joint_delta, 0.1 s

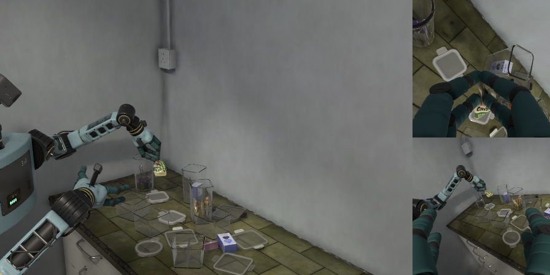R joints 36 48 -18 119 125 -63 69, 410 -66 353, 0 99 -13, 93 -5 -36, 112, tips 19 -66 131, 19 66 131, -19 66 131, -19 -66 131. L joints -30 66 54 116 -124 94 -1, 405 571 215, 42 34 -84, 90 -8 42, 0, tips 19 4 131, 19 -6 132, -19 -8 133, -19 9 133. Torso joints 711. Camera 873 -1295 896, -13 94 -30, 99 14 0

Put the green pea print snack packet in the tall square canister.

L513599460484521438424500t500486492i500522487m500525487r500475487
